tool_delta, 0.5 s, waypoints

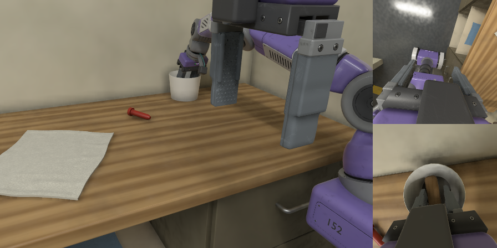R 7 325 1152, -24 88 41, 87 0 50, 44. L 68 101 274, 0 100 0, -47 0 88, 94. Camera 387, 1 40 92, 100 -3 0

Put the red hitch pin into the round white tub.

R509478423503495494500 L500500500
